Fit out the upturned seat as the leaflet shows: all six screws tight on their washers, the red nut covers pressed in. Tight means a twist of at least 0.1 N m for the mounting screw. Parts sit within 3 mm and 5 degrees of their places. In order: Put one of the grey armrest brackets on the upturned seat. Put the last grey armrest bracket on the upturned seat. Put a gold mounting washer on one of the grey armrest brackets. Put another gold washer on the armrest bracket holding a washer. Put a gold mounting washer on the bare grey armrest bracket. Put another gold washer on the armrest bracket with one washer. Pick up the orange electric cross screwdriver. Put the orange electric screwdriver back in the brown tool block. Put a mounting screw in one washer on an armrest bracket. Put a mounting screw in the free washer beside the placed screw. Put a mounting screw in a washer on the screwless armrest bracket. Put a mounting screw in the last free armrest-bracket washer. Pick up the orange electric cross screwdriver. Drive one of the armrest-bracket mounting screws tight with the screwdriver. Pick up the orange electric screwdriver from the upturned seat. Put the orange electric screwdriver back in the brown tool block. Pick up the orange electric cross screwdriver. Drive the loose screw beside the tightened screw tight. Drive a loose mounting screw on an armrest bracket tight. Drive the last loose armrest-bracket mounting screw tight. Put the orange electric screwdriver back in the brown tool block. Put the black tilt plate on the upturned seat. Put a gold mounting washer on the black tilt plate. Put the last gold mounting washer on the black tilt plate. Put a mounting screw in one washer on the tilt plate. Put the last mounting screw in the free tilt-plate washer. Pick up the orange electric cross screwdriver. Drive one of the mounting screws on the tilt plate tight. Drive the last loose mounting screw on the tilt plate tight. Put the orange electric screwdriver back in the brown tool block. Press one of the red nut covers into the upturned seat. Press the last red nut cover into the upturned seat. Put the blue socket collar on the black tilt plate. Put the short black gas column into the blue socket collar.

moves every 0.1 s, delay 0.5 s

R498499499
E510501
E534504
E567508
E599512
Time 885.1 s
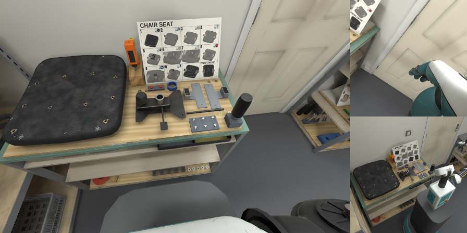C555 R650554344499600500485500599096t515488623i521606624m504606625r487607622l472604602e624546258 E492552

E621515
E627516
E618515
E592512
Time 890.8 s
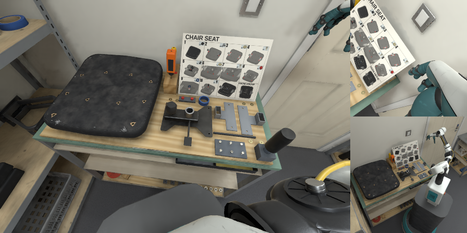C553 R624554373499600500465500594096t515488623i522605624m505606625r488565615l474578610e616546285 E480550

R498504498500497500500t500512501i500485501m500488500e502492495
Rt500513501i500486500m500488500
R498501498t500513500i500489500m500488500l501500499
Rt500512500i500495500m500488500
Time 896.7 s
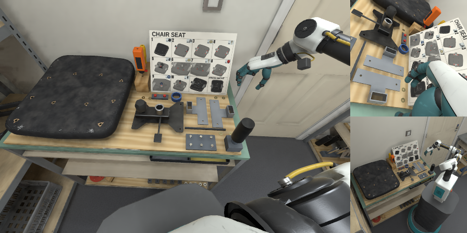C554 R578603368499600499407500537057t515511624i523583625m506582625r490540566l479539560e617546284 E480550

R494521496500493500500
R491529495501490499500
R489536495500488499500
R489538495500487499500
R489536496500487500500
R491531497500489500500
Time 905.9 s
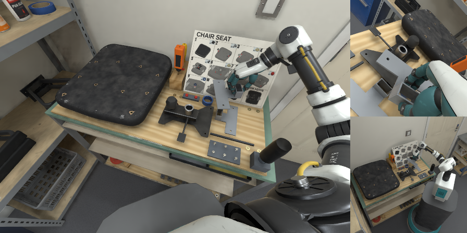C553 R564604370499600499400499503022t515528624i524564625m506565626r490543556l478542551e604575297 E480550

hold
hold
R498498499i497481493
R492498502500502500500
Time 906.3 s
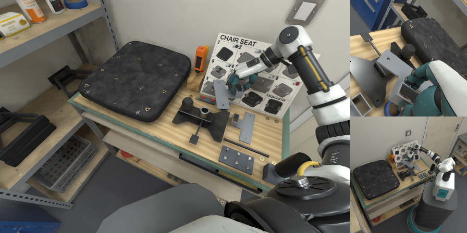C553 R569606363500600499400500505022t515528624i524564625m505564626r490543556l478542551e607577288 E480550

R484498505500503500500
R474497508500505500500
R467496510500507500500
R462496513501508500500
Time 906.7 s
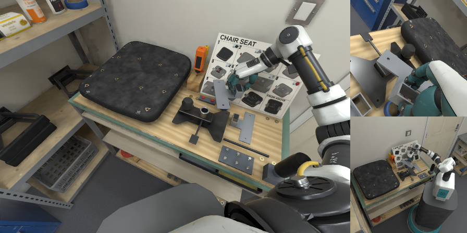C553 R569606363499600499400500505022t515528624i524564625m505564626r490543556l478542551e607577288 E480550

R461497514501508500500
R501498499500500501500
hold
hold
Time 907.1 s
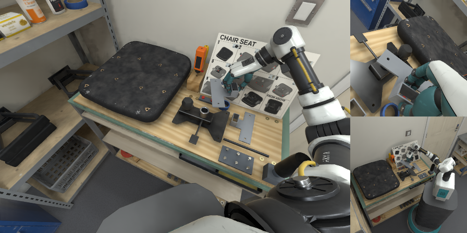C553 R564606365500600499400500510021t515528624i524564625m505564626r490543556l478542551e603582291 E480550

R499499499500500500500
hold
R500495499
R500492500
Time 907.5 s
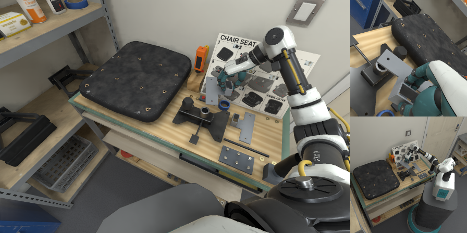C553 R560606367500600499401500513021t516528624i524564625m505564626r490543556l478542551e600585294 E480550

R501489501
R501490500
hold
R499496498
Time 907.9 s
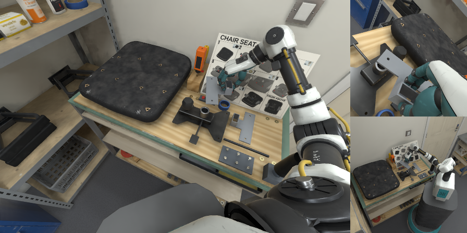C553 R560605367500600499401500513021t516528624i524564625m505564626r490543556l478542551e600585294 E480550

hold
hold
R499496499
R500489498e500492500
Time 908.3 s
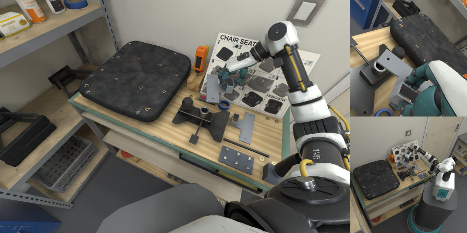C553 R560603367500600499401500513021t516528624i524564625m505564626r490543556l478542551e599584295 E480550

R500480498e498484500
R500472498e497478500
R499470498e495478501
R499474499e496479501
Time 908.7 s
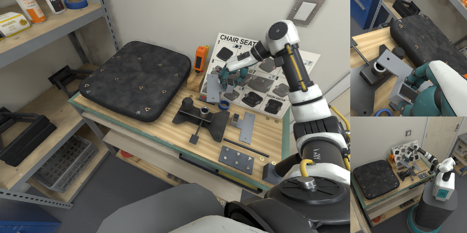C553 R560602367500600499401500513021t516528624i524564625m505564626r490543556l478542551e599584295 E480550

R499476499e496479500
R499480499e497480499
R499484499e497481498
hold
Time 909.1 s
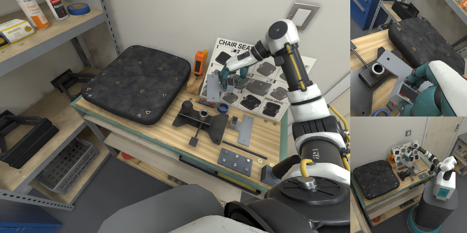C553 R561603369500600499401500513021t516528624i524564625m505564626r490543556l478542551e599586297 E480550

hold
hold
hold
hold
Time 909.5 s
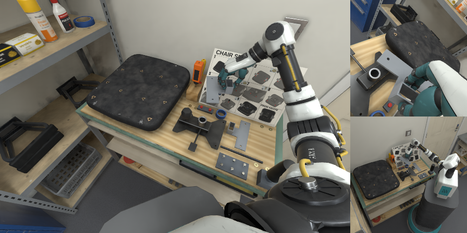C552 R557603371500600499401500513021t516528624i524564625m505564626r490543556l478542551e593587300 E480550

R498497499t503531488i496480492
R491499501500502500500
R483502504500504500500
R472505508501506500500
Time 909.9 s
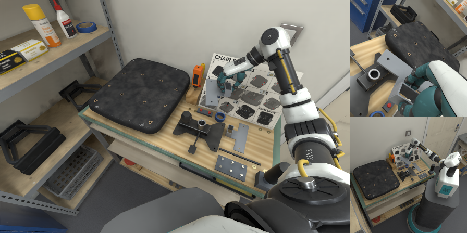C551 R558603373500600499401500514021t516528624i524564625m505564626r490543556l478542551e592586301 E480550

R464508511501507500500i498481493
R459510513501509500500
R459510514501509500500
R458511514501509501500
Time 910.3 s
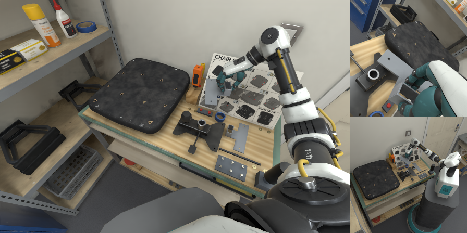C551 R557603374500600499401500515021t516528624i523564625m505564626r490543556l478542551e591586301 E480550

R457513514501509501500
R458516513501509500500
R461518513501508500500t501531488
R466522514501506500500
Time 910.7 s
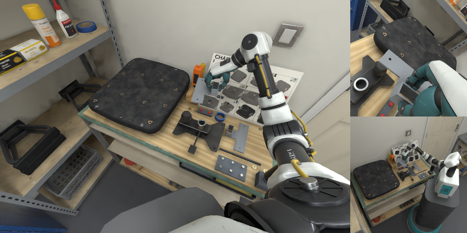C551 R544607379500600499403500525021t516528624i521565625m505564625r490543556l478542551e579594305 E480550

R470526515501504500500
R477527514
R482525512501501500500
R487520509
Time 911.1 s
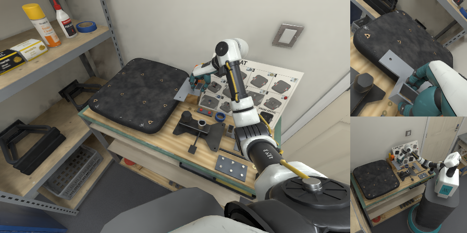C551 R527613385499600499407500537021t516528624i521565625m505564625r490543556l478542551e560602309 E480550

R491514505
R495506502
hold
hold
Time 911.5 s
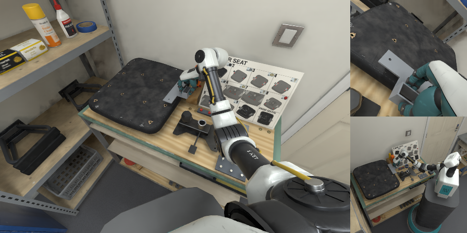C551 R515624391499600499410500543021t515528624i521565625m505564626r490543556l478542551e545604310 E480550

hold
Rt501531488i500481493m501483491
R499499499
R499500500500499500500
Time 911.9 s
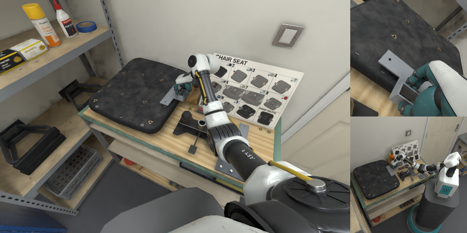C551 R511631395500600500410500543021t515528624i521565625m505564626r490543556l478542551e541604310 E480550

R499501500500498500500
R499500500
R499502499500498501500
R499502498t505531488m497482492
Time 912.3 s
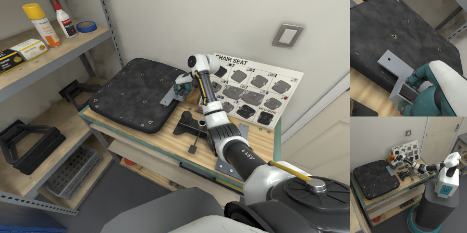C551 R511631395500600500410500543021t515527624i523564625m506564625r490543556l478542551e541604310 E480550

R499502499501498500500
R499502499501498500500t507531488
R499502499
R499502499
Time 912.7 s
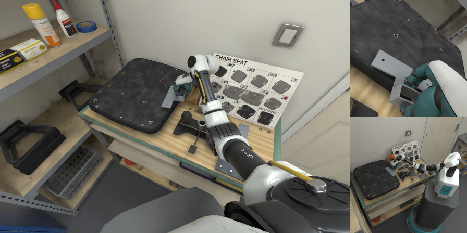C551 R511633395500600500409500541021t512528624i524563625m508565626r490543556l478542551e540604310 E480550

R500502499
R500502499
R500502498
R499502498
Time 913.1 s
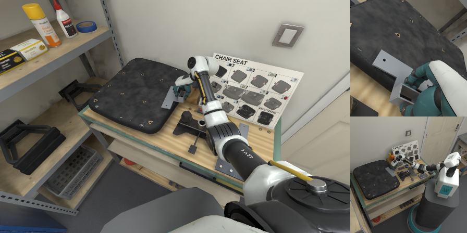C551 R511635395499600500408499539021t512528624i524563625m506565626r490543556l478542551e540603310 E480550

R500502499
R500501499
R499498499t507532488
hold
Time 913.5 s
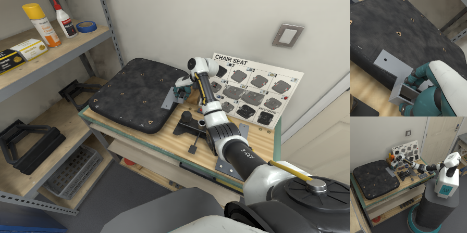C551 R511637395499600500408499539021t513527624i524563625m506565626r490543556l478542551e540604310 E480550

hold
hold
R500498498
hold
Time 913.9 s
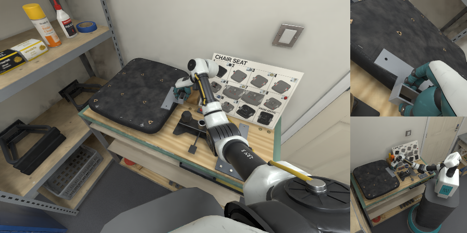C551 R511637396499600500408499539021t513527624i524563625m506564625r490543556l478542551e540604310 E480550

hold
R500497499
R500496499
R500495499500501500500
R499495498500503500500
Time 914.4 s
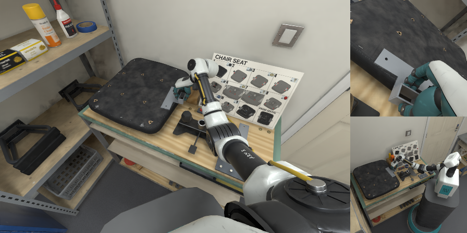C551 R511637395499600500408499539022t514527624i524563625m506564625r490543556l478542551e540604310 E480550

R499496498500505500500
R498497498500505500500
R499497498500505500500
R499498498500505499500
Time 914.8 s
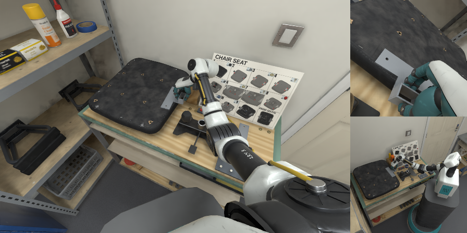C551 R511637395499600500408499539022t515526624i524563625m506564625r490543556l478542551e540604310 E480550

hold
R499498499500502500500
hold
hold
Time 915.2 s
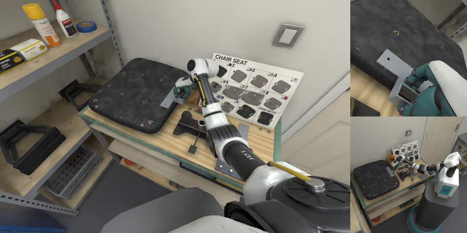C551 R511636395499600500410499544022t516526624i524563625m506563625r490543556l478542551e540605309 E480550

hold
Rt502521494i498489496m500490496
R500498499t500504499i500498499m500498499
R499498499500499500500t500498500i500502500m500502500
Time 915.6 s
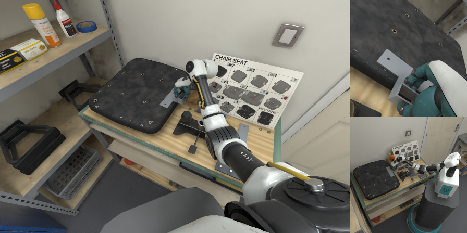C551 R511637395500600499412500548022t516526624i524563625m506563625r490543556l478542551e540606308 E480550

R499498499500498500500t500499500i500501500
R499498499500497500500
hold
R499499499500498500500t499504499r500497510l501498508
R499500498500497500500t499508499i499498500m500498500r500497509
Rt500512498i499496499m500496499r500499504l501499504
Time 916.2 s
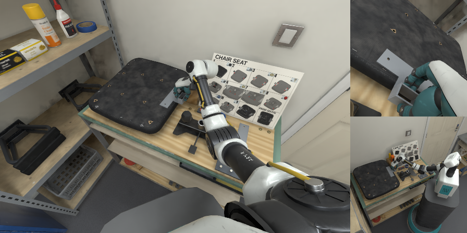C551 R511637395500600499412500548025t516524625i524564625m506564625r490543556l478542551e540606308 E480550

R499499499500498501500t501513497i499495498m500495498r500500497l500501498
R499499499t501510498r500500497
Rt500508498i500497499m500497499r500500497
Ri500496499r500501497l500501498
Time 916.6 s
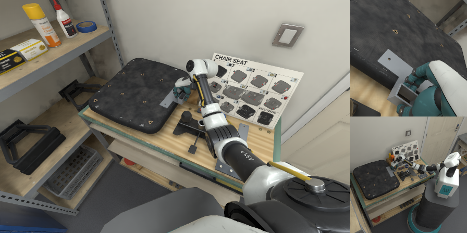C551 R511637395500600499411500545026t516523625i524565625m506565625r490542558l478541552e540605309 E480550

hold
Rr500501498l500501498
Rt500509498i499495499r500501498l500501498
hold
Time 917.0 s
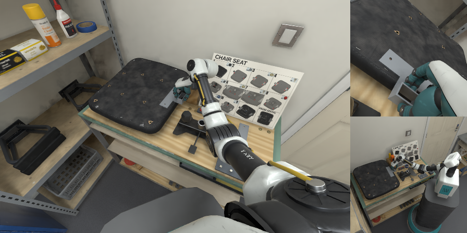C551 R511637395499600499410500543023t516526624i523565625m506564625r490540561l479540555e540604310 E480550

hold
Rt501515496i499492498m500494497r500501500l500499500
R499498498t502523493i499489497m499490496
R500497498501499499500r499501500
Rt502523493i499489497r499501499
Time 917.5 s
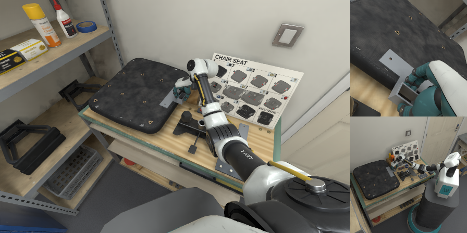C551 R511637395499600499410499543024t516526624i524565625m506564625r490542557l478542552e540604310 E480550

R500496499t502522493l501501499
Rt502521494
R500496499
Rt501519495i498489497m500491497
Rt501518495i498490497m500492497
Rt501516496i499491497
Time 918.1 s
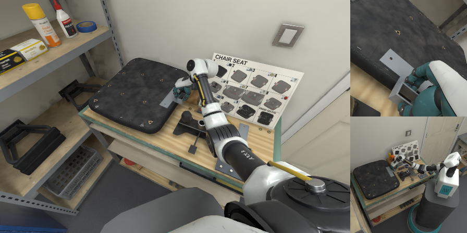C551 R511637395500600500409500542022t516527624i524565625m506564625r490543556l478541552e540605309 E480550

Rt501515496m500493497
Rt501514496i499492498
hold
Rm500494497
Rt501515496m500493497
hold
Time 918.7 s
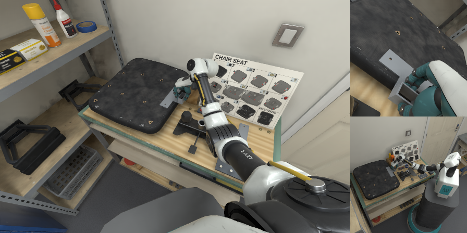C551 R511637395500600500409500542023t516527624i523565625m506564625r490543556l478542551e540604309 E480550

Rt501516496i499491497
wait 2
R499498498500499500500
R499498498500498500500t502517496m499492497
hold
R499497498501499500500
R499497498501498500500
R499497498500498500500t501516496
hold
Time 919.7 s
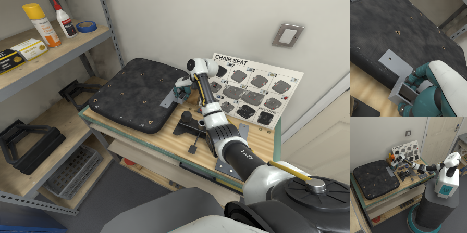C551 R511637395500600500409500541023t516526624i524565625m507564625r490543556l478542551e540604309 E480550

Rt501514496i499492498m500493497
hold
Rm500494498
hold
